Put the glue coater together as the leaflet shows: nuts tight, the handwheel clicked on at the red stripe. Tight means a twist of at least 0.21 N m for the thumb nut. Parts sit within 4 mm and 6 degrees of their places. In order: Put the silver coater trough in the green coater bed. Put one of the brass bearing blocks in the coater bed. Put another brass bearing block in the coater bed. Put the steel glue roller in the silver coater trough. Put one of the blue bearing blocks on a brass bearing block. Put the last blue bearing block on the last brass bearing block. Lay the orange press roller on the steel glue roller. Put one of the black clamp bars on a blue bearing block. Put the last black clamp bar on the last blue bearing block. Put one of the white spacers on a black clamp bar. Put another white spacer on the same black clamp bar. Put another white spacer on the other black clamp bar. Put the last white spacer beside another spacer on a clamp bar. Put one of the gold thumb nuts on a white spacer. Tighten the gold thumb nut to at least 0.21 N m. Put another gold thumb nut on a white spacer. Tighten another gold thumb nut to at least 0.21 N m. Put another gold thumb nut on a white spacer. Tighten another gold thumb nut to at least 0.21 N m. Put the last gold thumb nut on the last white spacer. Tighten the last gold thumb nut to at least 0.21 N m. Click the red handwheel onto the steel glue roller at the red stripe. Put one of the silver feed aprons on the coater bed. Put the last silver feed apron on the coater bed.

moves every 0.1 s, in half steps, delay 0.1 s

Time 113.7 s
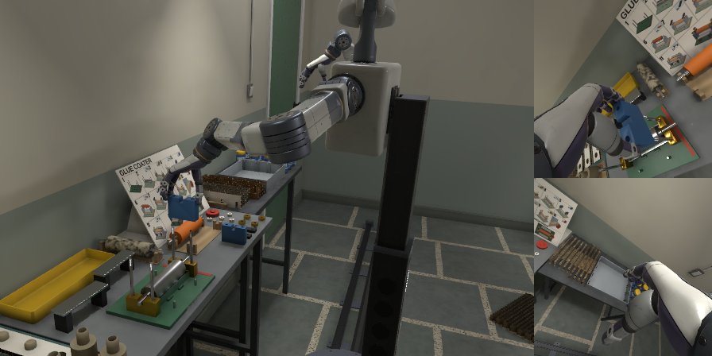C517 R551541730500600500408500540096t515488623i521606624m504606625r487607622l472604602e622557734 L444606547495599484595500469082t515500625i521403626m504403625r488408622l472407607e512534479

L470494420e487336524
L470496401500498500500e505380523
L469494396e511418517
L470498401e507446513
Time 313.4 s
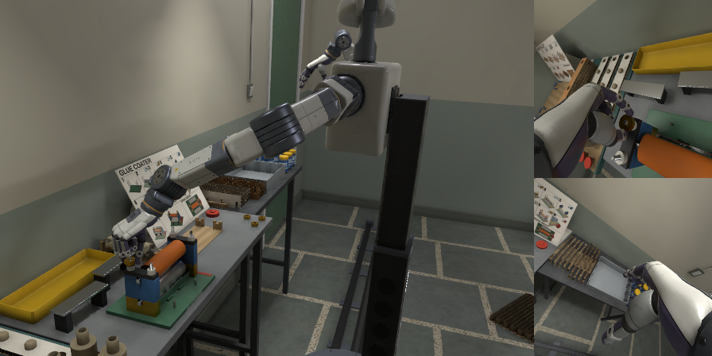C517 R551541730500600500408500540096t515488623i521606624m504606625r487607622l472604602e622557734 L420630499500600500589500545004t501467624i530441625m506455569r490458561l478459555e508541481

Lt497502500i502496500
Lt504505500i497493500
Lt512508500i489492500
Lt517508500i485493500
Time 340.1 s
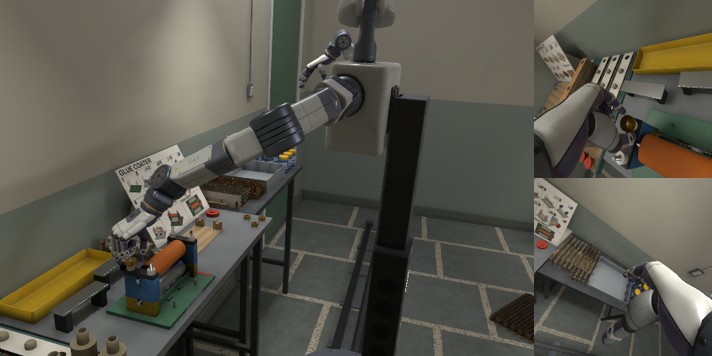C517 R551541730500600500408500540096t515488623i521606624m504606625r487607622l472604602e622557734 L419630499500600500589500545021t515478625i515428625m507456574r490459565l479461559e508541481

hold
hold
hold
L501502501
hold
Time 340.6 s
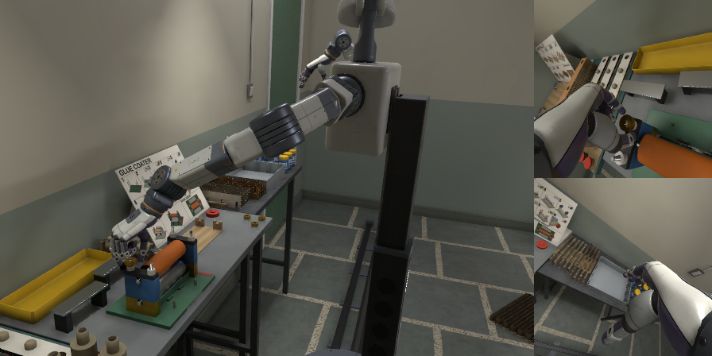C517 R551541730500600500408500540096t515488623i521606624m504606625r487607622l472604602e622557734 L420630499500600500589500545021t515479625i515428625m507456574r490460566l479461559e508541481

L500502500
hold
hold
L500502500
hold
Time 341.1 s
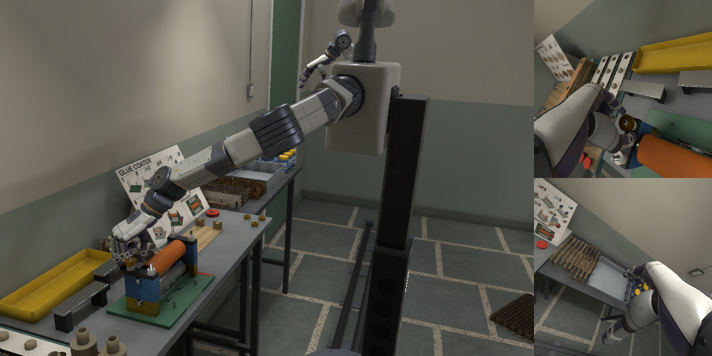C517 R551541730500600500408500540096t515488623i521606624m504606625r487607622l472604602e622557734 L419630499500600500589500545021t515479625i515428625m507456574r490460566l479461559e508541481

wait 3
L500498500
L500496500
L500494500
hold
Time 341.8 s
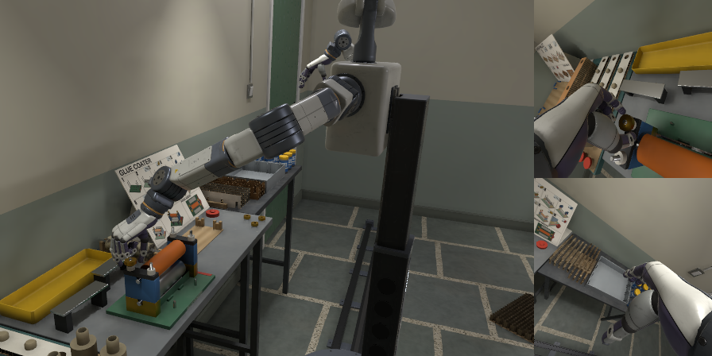C517 R551541730500600500408500540096t515488623i521606624m504606625r487607622l472604602e622557734 L420630499500600500589500545021t515479625i515428625m507456574r490460566l479461559e508541481

L500496500
L500498500
hold
hold
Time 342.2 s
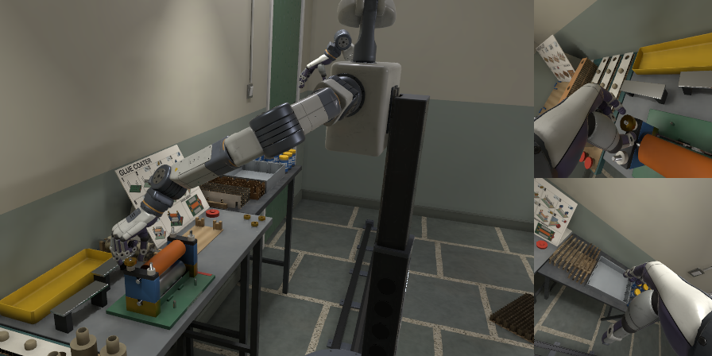C517 R551541730500600500408500540096t515488623i521606624m504606625r487607622l472604602e622557734 L420629499500600500589500545021t515479625i515428625m507456574r490460566l479461559e508541481

Lt500494500i500505500
hold
Lt500494500i500505500
Lt500499500i500505500
Li500506500
Lt500494499i500505499
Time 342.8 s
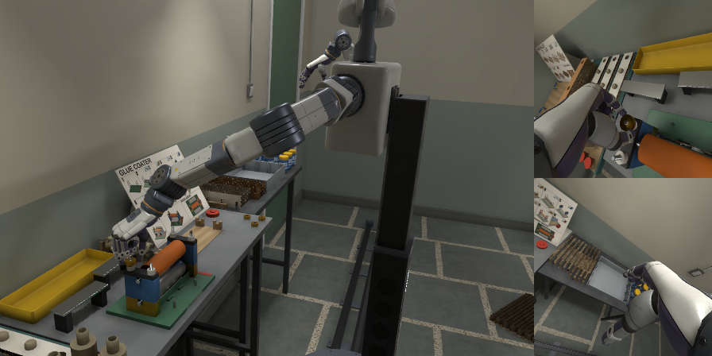C517 R551541730500600500408500540096t515488623i521606624m504606625r487607622l472604602e622557734 L420629499500600500589500545014t515475625i515434626m507456574r490460566l479461559e508541481

Lt500489497i501509497m500500498r500500498l500499498
Lt501485496i502512496m500500497r500500497l501500497
Lm500500497r500500497l501500497
Lt502485496i502513496m500500497r500500497l501500497
Lm500500497r500500497
Lm500500497r500500497l500500498
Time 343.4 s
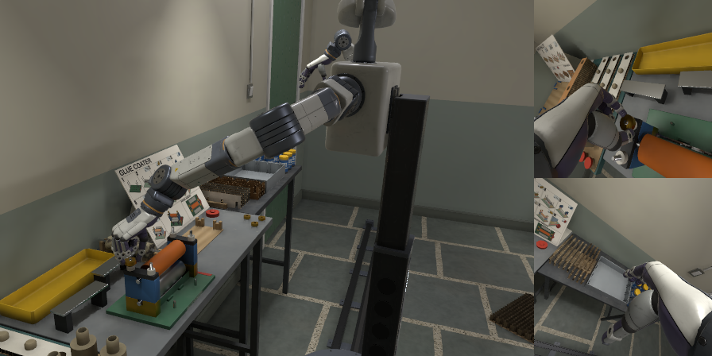C517 R551541730500600500408500540096t515488623i521606624m504606625r487607622l472604602e622557734 L420630499500600500589500545012t515473624i516435625m507456570r490460562l480461556e508541481

Lt501486496m500500497r500500497l500500498
hold
Lm500500497r500499497l500499498
hold
Lm500500497
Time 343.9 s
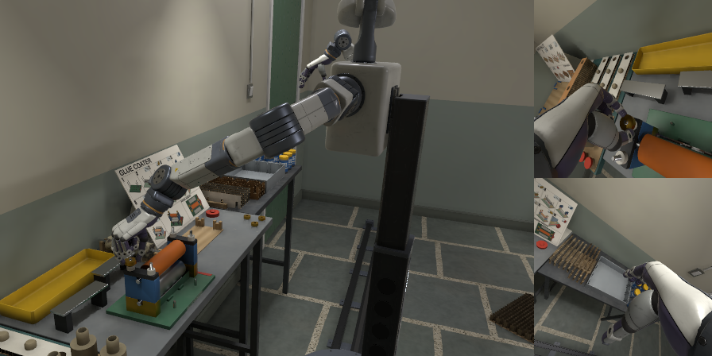C517 R551541730500600500408500540096t515488623i521606624m504606625r487607622l472604602e622557734 L420630499500600500589500545012t515473624i516435625m507456565r491460558l479460552e508541481

Lm500499498r499499499l500499499
hold
hold
Lr500498499l500499499
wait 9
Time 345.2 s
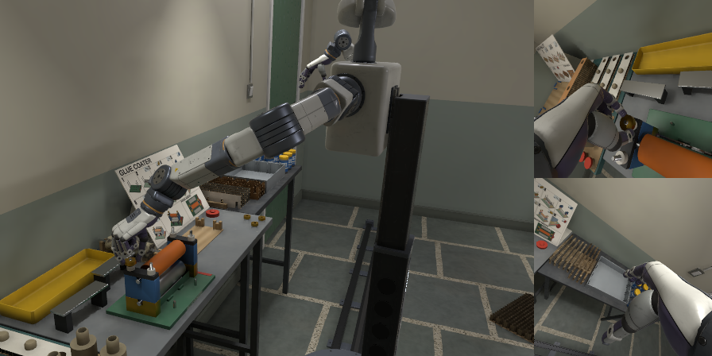C517 R551541730500600500408500540096t515488623i521606624m504606625r487607622l472604602e622557734 L420630499500600500589500545014t515474625i516434626m507455563r490457556l478458551e508541481

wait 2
L500500500t501493499i501507499
Lt500499500i500501500
Lt500502500i500498500
Lt500504500i500496500
hold
Lm500500501
Li500499500m500501505r500501502l500501501
Lm500500506r500502506l501502505
